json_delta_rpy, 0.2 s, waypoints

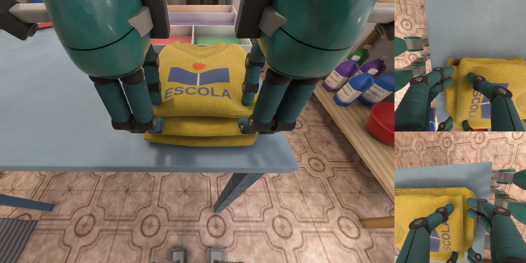R 326 -77 62, 15 -1 -99, -99 1 -15, 23, tips 0 -20 146, 12 20 147, -12 19 146. L 327 64 62, 16 0 -99, 99 -1 16, 23, tips 0 21 146, 12 -20 147, -12 -20 146. Base. Head 0 54. Camera 181 0 208, 58 0 -81, 0 -100 0

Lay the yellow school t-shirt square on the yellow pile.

{"right": {"position": {"x": 4.0, "y": 0.0, "z": 0.0}, "rotation": {"roll": 0.0, "pitch": 0.1, "yaw": 0.0}, "grip": 0.11, "thumb": {"thumb_x": 0.0, "thumb_y": 4.4, "thumb_z": 0.2}, "index": {"index_x": 0.0, "index_y": -4.1, "index_z": 0.6}, "middle": {"middle_x": 0.0, "middle_y": -4.0, "middle_z": 0.6}}, "left": {"position": {"x": 3.6, "y": 0.0, "z": -1.9}, "rotation": {"roll": -0.5, "pitch": -0.4, "yaw": 0.0}, "grip": 0.12, "thumb": {"thumb_x": 0.0, "thumb_y": -3.6, "thumb_z": 0.2}, "index": {"index_x": 0.0, "index_y": 5.1, "index_z": 0.6}, "middle": {"middle_x": 0.0, "middle_y": 4.0, "middle_z": 0.6}}, "base": {"forward": 0.1, "left": 0.5, "turn_left": 0.0}, "head": {"pan": 0.0, "tilt": -0.1}}
